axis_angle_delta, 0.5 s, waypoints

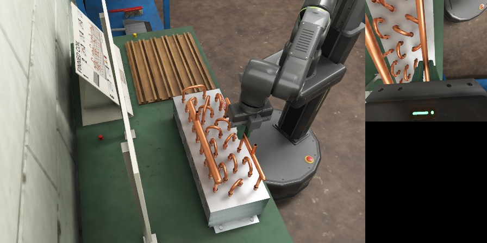R 576 203 202, 0 0 -100, -93 36 0, 12. Base. Camera 1034 532 926, -37 -50 -78, -81 58 1

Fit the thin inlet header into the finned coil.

position: 0.0 0.1 -0.9; gripper: 0.0
base: 0.0 0.0 0.0
